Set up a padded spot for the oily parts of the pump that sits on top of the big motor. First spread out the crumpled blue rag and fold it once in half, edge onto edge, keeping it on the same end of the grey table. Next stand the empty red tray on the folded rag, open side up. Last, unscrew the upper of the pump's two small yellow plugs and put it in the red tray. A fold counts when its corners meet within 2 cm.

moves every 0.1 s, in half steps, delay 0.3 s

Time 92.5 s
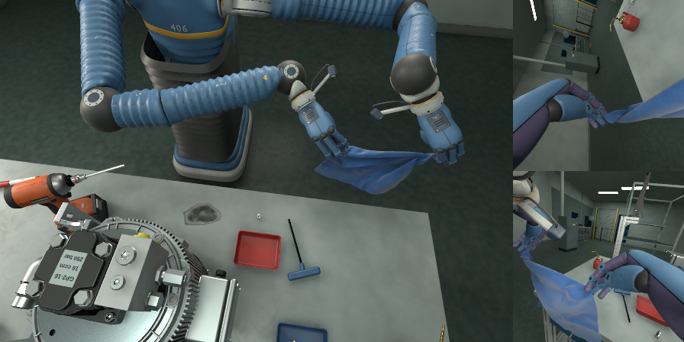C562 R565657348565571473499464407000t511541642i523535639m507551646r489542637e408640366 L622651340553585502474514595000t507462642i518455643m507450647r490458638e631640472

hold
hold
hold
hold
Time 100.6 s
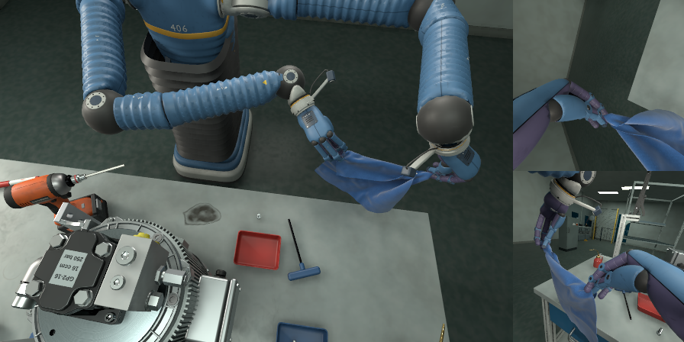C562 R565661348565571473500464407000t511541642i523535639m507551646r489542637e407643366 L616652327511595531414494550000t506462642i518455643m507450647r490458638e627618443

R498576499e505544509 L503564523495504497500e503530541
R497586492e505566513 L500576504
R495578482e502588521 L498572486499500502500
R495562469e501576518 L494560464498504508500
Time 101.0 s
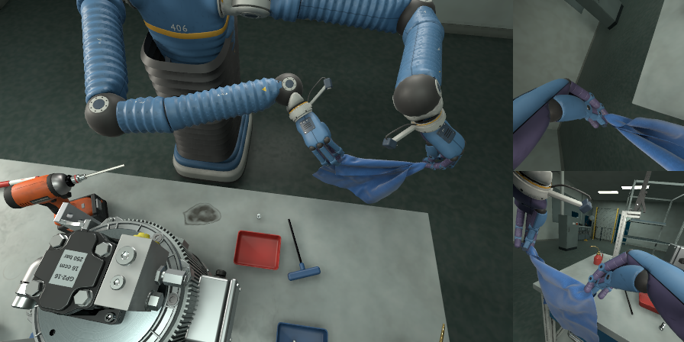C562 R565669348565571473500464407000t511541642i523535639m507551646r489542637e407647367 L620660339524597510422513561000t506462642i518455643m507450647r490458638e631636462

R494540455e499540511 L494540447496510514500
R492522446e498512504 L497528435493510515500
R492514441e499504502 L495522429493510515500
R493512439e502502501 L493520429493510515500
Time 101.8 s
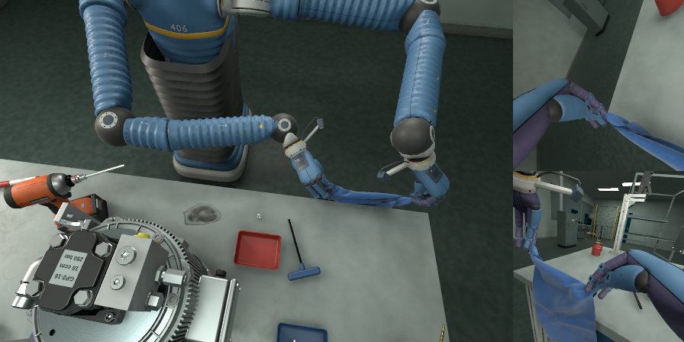C562 R563691331565571473500464407000t511541642i523535639m507551646r489542637e404663370 L618682321512599505426506568000t506462642i518455643m507450647r490458638e630630454

R493512453e512504503 L492518437495506511500e485488442
R496510465 L490522440
R498506475 L489516442497502501500
R498504479 L488518448
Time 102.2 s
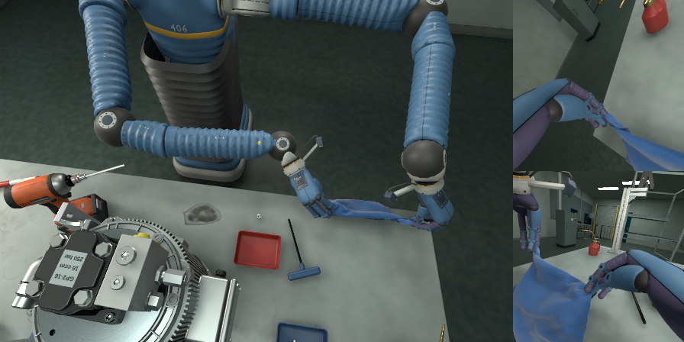C562 R562695318565571473500464407000t511541642i523535639m507551646r489542637e404663370 L617687305503600501431501572000t506462642i518455643m507450647r490458638e627623443

R498506481 L488520450
R496506480 L487520448
R498506481e515500505 L486520449
R498506481 L488516455
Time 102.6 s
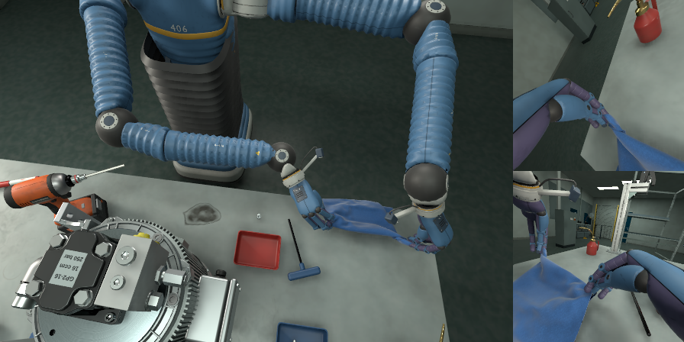C562 R562697311565571473500464407000t511541642i523535639m507551646r489542637e405664370 L615693293500600501432500573000t506462642i518455643m507450647r490458638e623620431

R498504486 L491512463
L494508480
R498496499
hold
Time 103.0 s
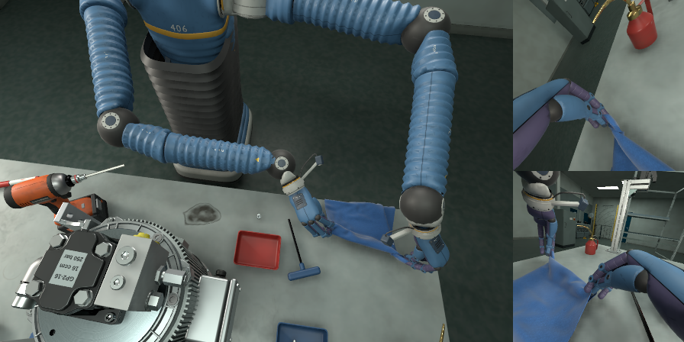C562 R562700307565571473500464407000t511541642i523535639m507551646r489542637e406664370 L612698281500600500432500573000t506462642i518455643m507450647r490458638e618618420

hold
L499494502
hold
R497496501
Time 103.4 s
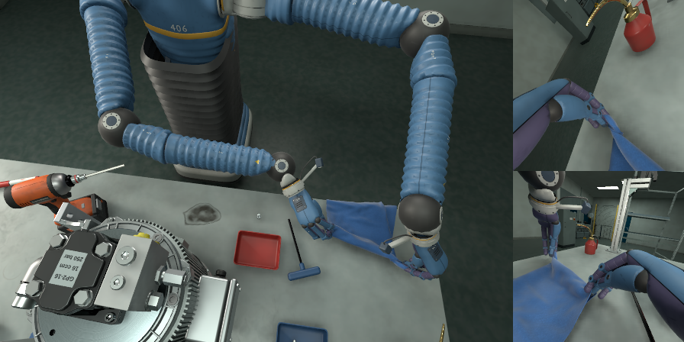C562 R562700306565571473500464407000t511541642i523535639m507551646r489542637e406664371 L612700279500600500432500573000t506462642i518455643m507450647r490458638e617618417

L501494503
hold
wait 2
R498500495
R496504485
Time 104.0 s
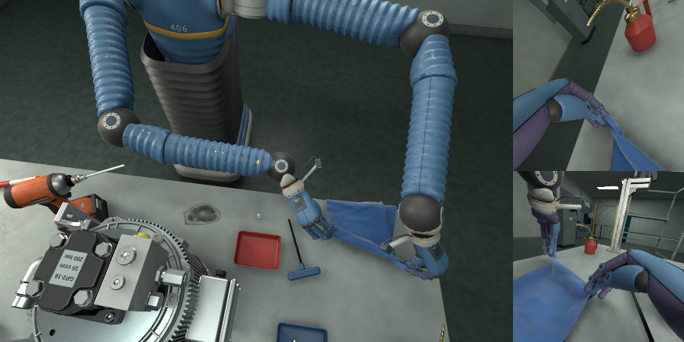C562 R561700306565571473500464407000t511541642i523535639m507551646r489542637e406664371 L612699278500600500432500573000t506462642i518455643m507450647r490458638e617618417

R495506482
R496504485
hold
L498494504
R499496502
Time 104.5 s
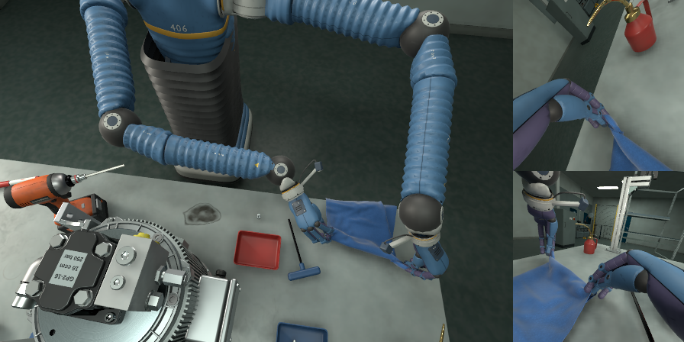C562 R561702303565571473500464407000t511541642i523535639m507551646r489542637e406665371 L612699278500600500432500573000t506462642i518455643m507450647r490458638e617618417

hold
hold
hold
hold
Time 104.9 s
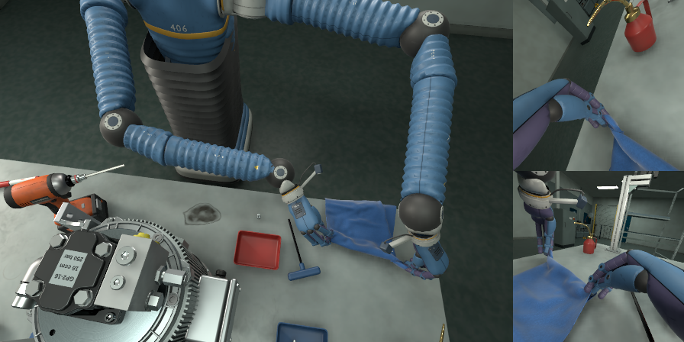C562 R561702302565571473499464407000t511541642i523535639m507551646r489542637e406665371 L612699279500600500432500573000t506462642i518455643m507450647r490458638e617618417

hold
Lt510474496i501515492m499514491r500497500
Lt509496502i503499497m500499494r499485501
Lt508521502i503477500m499483497r500472502
Lt507531501i502472500m499480496r500478500
Lt504532499i500474500m499481498r501490498
Lt501514499i499489500m500491498r500492498
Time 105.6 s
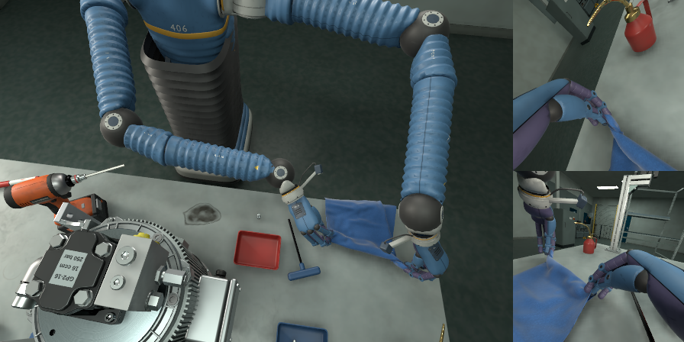C562 R561702302565571473499464407000t511541642i523535639m507551646r489542637e407665371 L612699279500600500432500573000t509460643i523453641m507445645r489448638e617618417

Lt500504500i499497501m500497500
Lt499499500
Li500501500
hold
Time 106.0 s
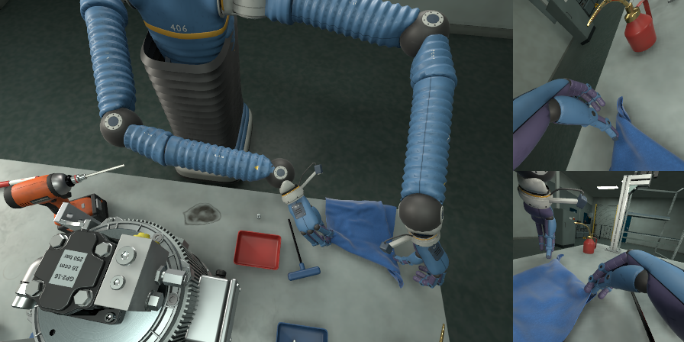C562 R561702302565571473499464407000t511541642i523535639m507551646r489542637e407665371 L612699279500600500432500573052t516492644i523425642m506426642r490428637e617618417

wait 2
L502484505496504500500
L507464510489512499500
R497496501 L513448519484520497500
R496496494 L513444530481526498500
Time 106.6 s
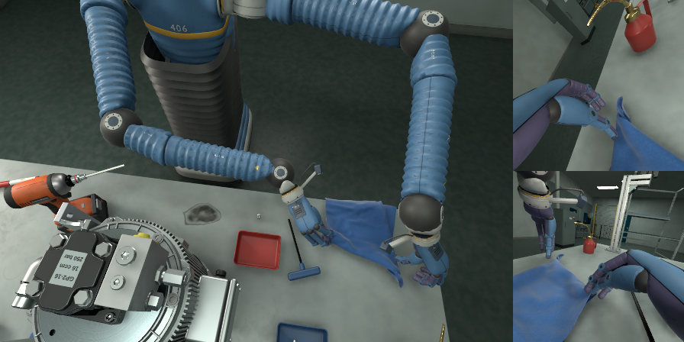C562 R561702302565571473499464407000t511541642i523535639m507551646r489542637e407665371 L612699279500600500432500574051t515491644i523426642m506425642r489425637e617618417

R494498489e513496501 L514456537479528497500
R493498486 L510474540478528496500
R494498489 L506492545478528496500
L504502553477528498500
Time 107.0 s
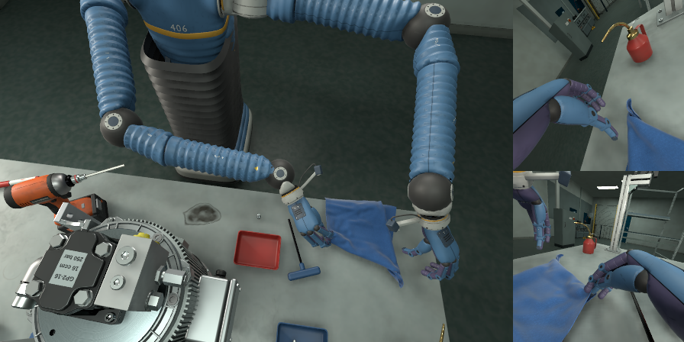C562 R561703301565571473499464407000t511541642i523535639m507551646r489542637e407665371 L615690282501599488445511583051t515491644i523426642m506425642r489425637e622620428

R497494501 L505504557477530498500
L506506558477530498500
L505508557477530498500e510534579
L505510555477530498500e508534574
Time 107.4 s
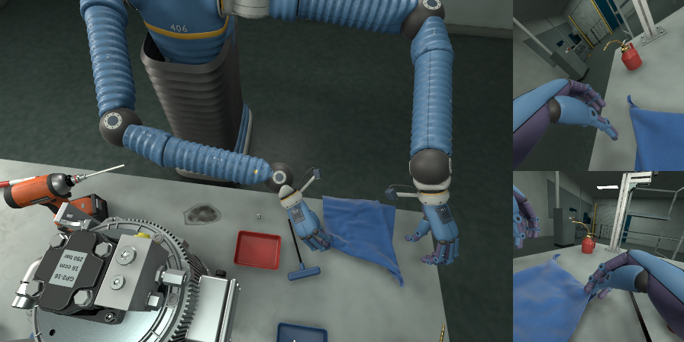C562 R560703299565571473500464407000t511541642i523535639m507551646r489542637e407664371 L617689291500596472463526589051t515491644i523426642m506425642r489425637e628627446

L505510555477530498500
R499496502 L505510557477530498500
L503508550480526500500
L501504536487520500500e501494527
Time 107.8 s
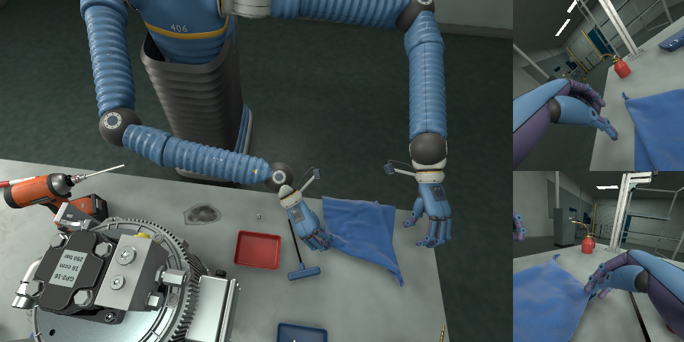C562 R560703299565571473500464407000t511541642i523535639m507551646r489542637e406664371 L618691302494590456484542589051t515491644i523426642m506426642r489425637e631635465

L502500525489514499500e500498513
L504502524490510498500e498518519
L502502525490510498500e496538522
L497498525491512500500e493562525
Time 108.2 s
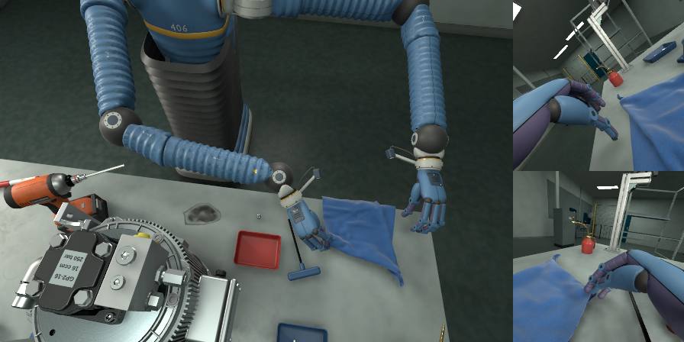C562 R560703299565571473499464407000t511541642i523535639m507551646r489542637e406664371 L619692310487584447500554584051t515491644i523426642m506426642r489425637e632636478

L497500525491512500500e488582525
L496498522489512499500e485592524
R499494502 L498498523489514499500e482590520
L500500524489514499500e481584518
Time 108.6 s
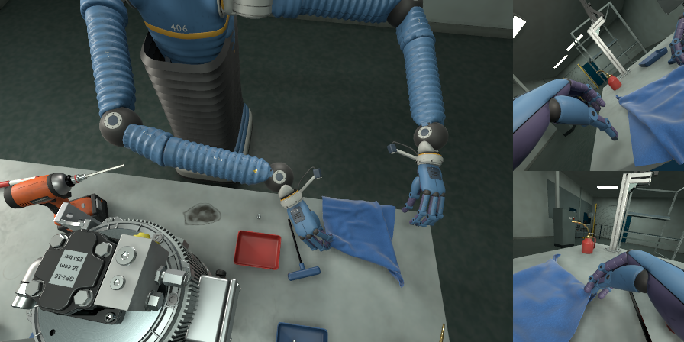C562 R560703299565571473500464407000t511541642i523535639m507551646r489542637e407665371 L620694315484580443506559580051t515491644i523426642m506426642r489425637e631642484

L502500534486518498500e473598521
L505508546481524498500e461622524
L507510543479526497500e454626514
L505514533481524498500e459604499
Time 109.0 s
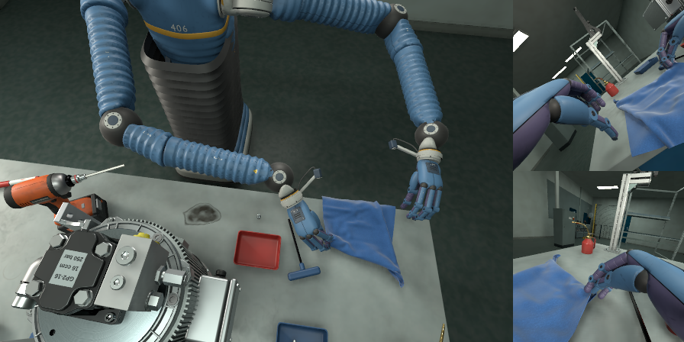C562 R560703299565571473499464407000t511541642i523535639m507551646r489542637e407664371 L620694319478576438515565574051t515491644i523426642m506426642r489425637e628658489

R497498501 L503528523489514499500
L499540517496506500500
L499542511
L499538506
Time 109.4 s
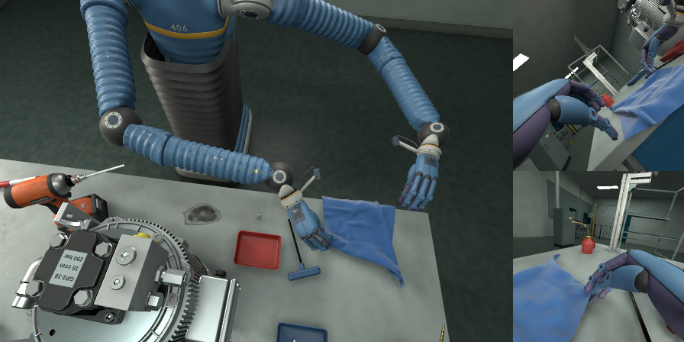C562 R560703299565571473499464407000t511541642i523535639m507551646r489542637e407664371 L621697327469567433528574561051t515491644i523426642m506426642r489425637e620680494

L498524504
hold
L499496502
hold
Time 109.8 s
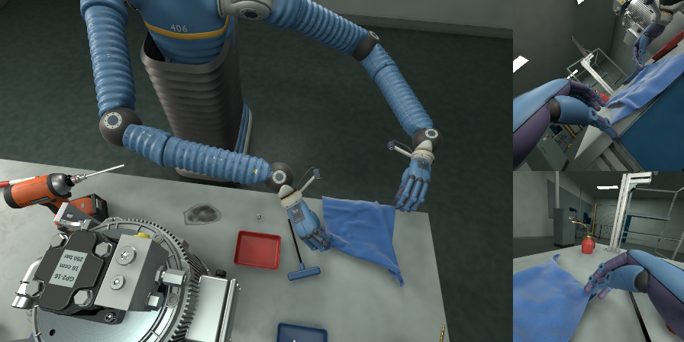C562 R560703299565571473499464407000t511541642i523535639m507551646r489542637e406665371 L621707328468567433529575560051t515491644i523426642m506426642r489425637e616688494

hold
Rt506528494i496494496m499483491r500501500 L493506497
Rt505509500i499506500m499496494r499511501 L486516492
Rt504483503i501526503m500514498r500521501 L484520491
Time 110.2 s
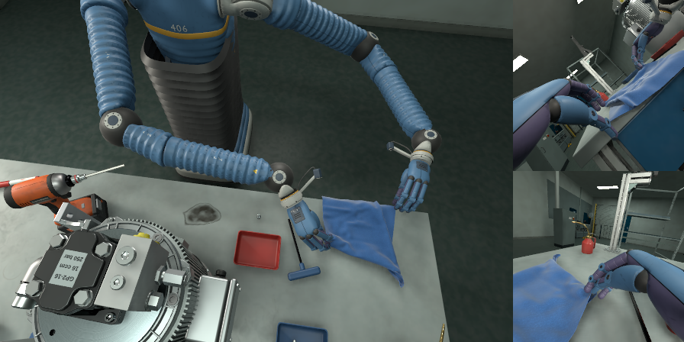C562 R560703299565571473500464407000t511541642i523535639m507551646r489542637e407665371 L621707328468567433529575560051t515491644i523426642m506426642r489425637e616689494

Rt502469502i502530503m499518496r500523500 L486516492
Rt505461501i501528502m500516496r501515499 L491514496
Rt503478499i498518500m500509499r500511499 L496508500
Rt501495499i498507500m500502500
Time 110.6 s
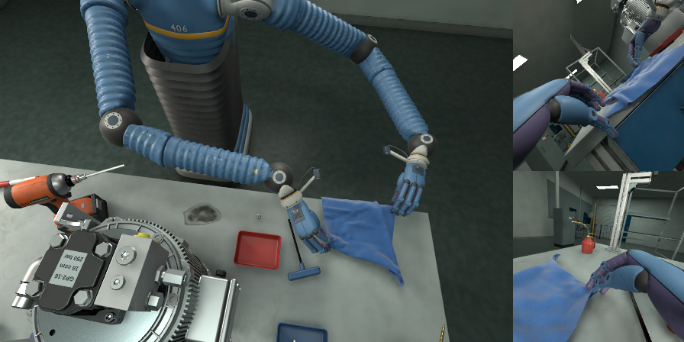C562 R560703299565571473499464407001t511539644i523549641m506560644r489558638e407665371 L619711326468567433529574560051t515491644i523426642m506426642r489425637e615690493

R497492503t500502500i499501500r500504500 L498498504
R486478507497500501500 L501496507
R475460511493498501500e479484493 L505496513
R468446516488498501500e470478488 L506494516
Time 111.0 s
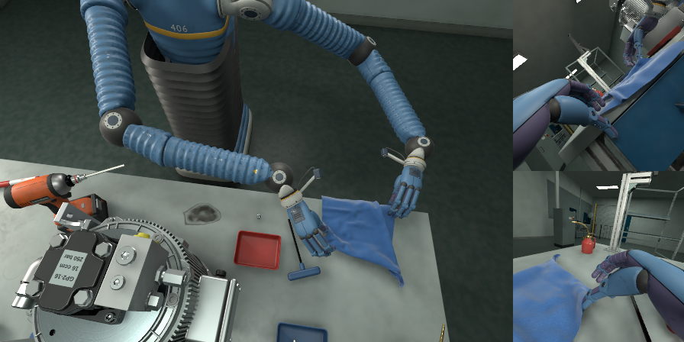C562 R560703299565571473499464407049t515509644i522574642m506572642r489572637e407665371 L618714326468567433529574560051t515491644i523426642m506426642r489425637e614692492

R468444523486498502500e467480489 L504494515
R473460534483496503500e473492492 L505496513
R484472543477494507500e481502498 L507496514
R497490558472492509500e491538509 L506496516
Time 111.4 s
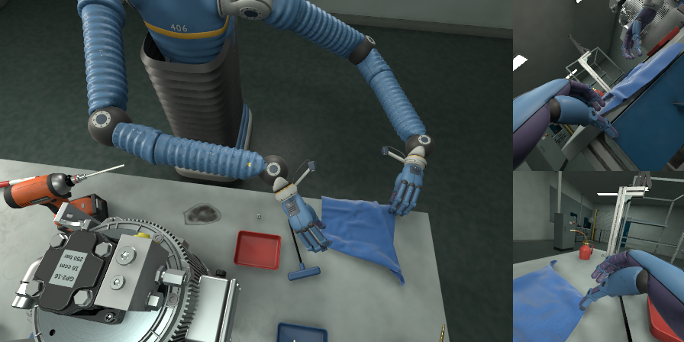C562 R555695301565569469501459409047t515510644i523572642m506572642r490573637e401661369 L619714328468567433529574560051t515491644i523426642m506425642r489425637e614692493

R505500571466490511500e499556517 L505496513
R507508576465490510500e503572523 L503496508
R508506574464490512500e504566524 L500492504
R508510574466490513500e505572527 L497488505495500502500
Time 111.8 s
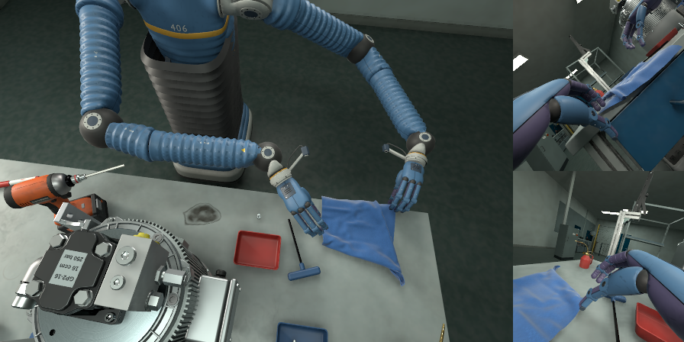C562 R552691310563566460507443418047t515510644i523572642m506572642r490573637e394662368 L620714331468567433529574560051t515491644i523426642m506425642r489425637e613693496

R507508576465490510500e505564527 L499484506489500504500
R507510576465490510500e505570531 L497492505482500510500
R508510574465490510500e507578538 L497498503474500512500
R508516563466492511500e508578541 L496506500472500513500
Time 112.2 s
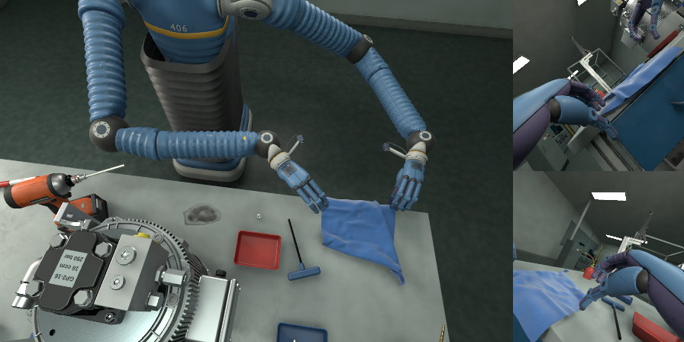C562 R554692323560561449518427434047t515510644i523572642m506572642r490573637e393676372 L621713331468566432528575559051t515491644i523426642m506425643r489425637e612694496

R507522552467492509500e505572542 L495508497472500513500e438582467
R505534537473494501500e505580551 L492506498472500513500e459550475
R504550526478494490500 L494504499474500512500e483522484
R505560513483494485500 L497500501
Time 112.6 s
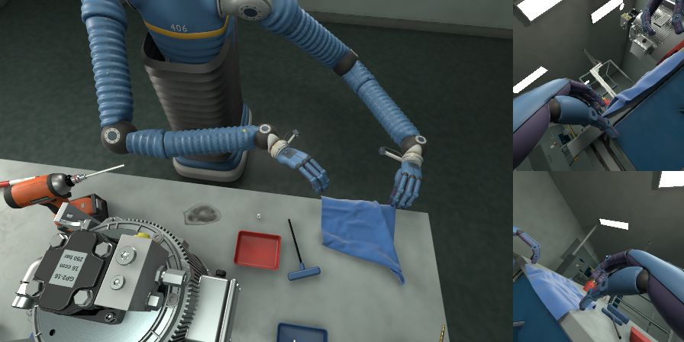C562 R556695339559550437529414459047t515510644i523572642m506572642r490573637e393691379 L620712331462549421521587544051t515491644i523426642m506425642r489425637e602709494

R505564504484496486500e513566552 L499498502495500502500e500502491
R503556499486496487500e518566557 Le501500494
R501546498490498489500
R500526500494498493500
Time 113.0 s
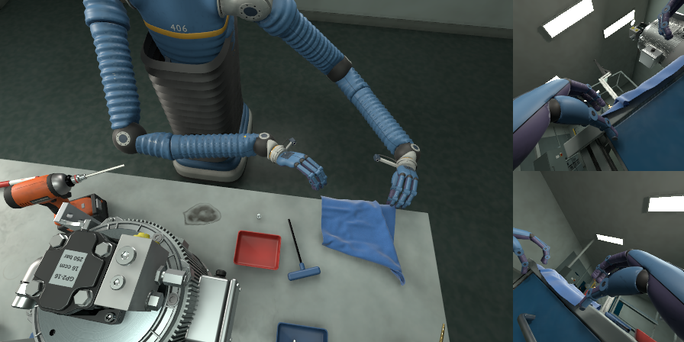C562 R557705343564536433525407474047t515510644i523572642m506572642r490573637e393706389 L619713330460535415515594531051t515491644i523426642m506425642r489425637e597715492

hold
R499498502498500499500
hold
hold
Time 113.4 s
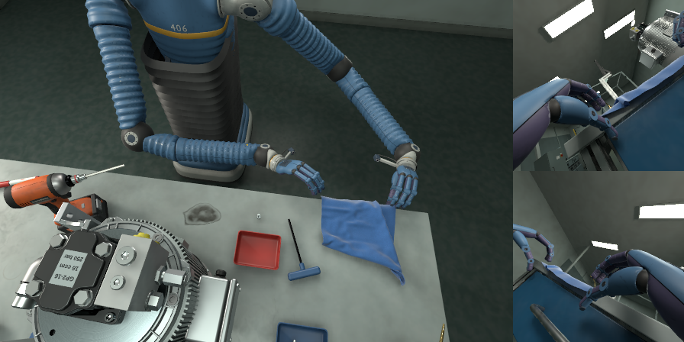C562 R558714343568528432519404480047t515510644i523572642m506572642r490573637e395715397 L619713331460534415515594531051t515491644i523426642m506425642r489425637e597715492

R509494489 L496492494509500495500
R521492479 L491486485520500489500
R528490473 L491482481526500486500e552436497
R528490473 L491484481528500487500e550434492
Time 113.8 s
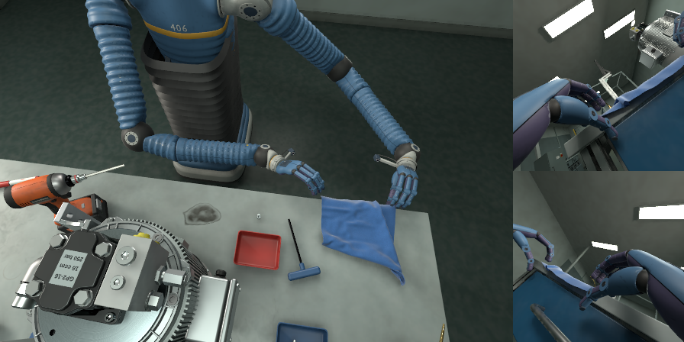C562 R558714343567527431519404481047t515510644i523572642m506572642r490573637e395715397 L619713331460534415515594531051t515491644i523426642m506425642r489425637e597715492

R523488478 L491484481528500487500e553426489
R517484486 L493486481526500488500
R508482497 L494494489518500490500
R504476506 L495500496509500495500
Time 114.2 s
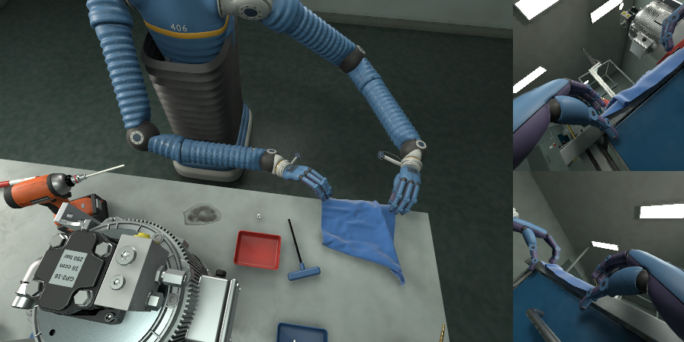C562 R564713336568527431519404481047t515510644i523572642m506572642r490573637e401712396 L618712326464554424523584548051t515491644i523426642m506425642r489425637e607703492

R500476509 L497506501e493512490
R500476509 L499508502e481536489
R500474504 Le483532490
R499476502 L497500501
